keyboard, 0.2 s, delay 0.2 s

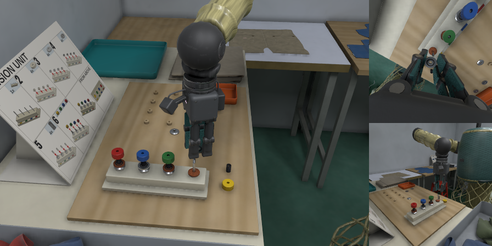R 29 485 596, 0 100 0, -23 0 97, 25. Base. Camera 1426, 0 58 81, 100 0 0

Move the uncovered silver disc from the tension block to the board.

> d20 f31 s19 x6
